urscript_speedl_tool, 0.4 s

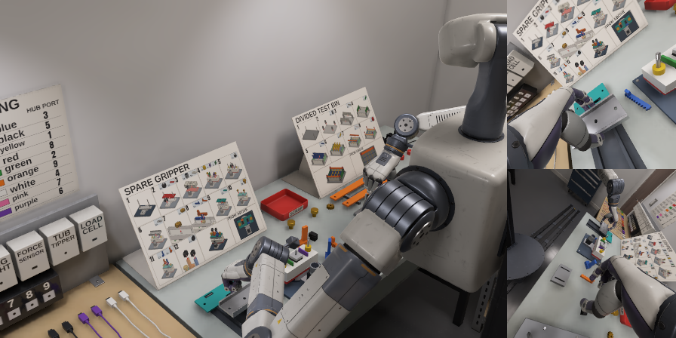R 375 891 1386, 0 100 0, -78 0 -62, 25, tips 15 19 124, 15 75 125, 6 43 74, -10 40 66, -21 39 59. L -23 993 1083, 0 100 0, 69 -1 -72, 51, tips 16 -12 124, 24 -78 125, 6 -78 125, -10 -40 59, -21 -39 54. Base. Camera 1059, 0 50 87, 100 0 0

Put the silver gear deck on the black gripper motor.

speedl(in_tool([0.000, 0.000, 0.000, 0.00, 0.00, 0.00]), a=5) # right
rq_move(189) # right
set_thumb([0.000, 0.000, 0.000]) # right
set_index([0.000, 0.000, 0.000]) # right
set_middle([0.000, 0.000, 0.000]) # right
set_ring([0.000, 0.000, 0.000]) # right
set_little([0.000, 0.000, 0.000]) # right
speedl(in_tool([0.205, -0.011, -0.157, 0.01, 0.00, 0.00]), a=5) # left
rq_move(159) # left
set_thumb([-0.002, -0.003, 0.002]) # left
set_index([0.000, 0.000, 0.000]) # left
set_middle([0.000, 0.000, 0.000]) # left
set_ring([-0.002, -0.004, -0.005]) # left
set_little([-0.002, -0.005, -0.007]) # left
set_base([0.000, 0.000, 0.000])
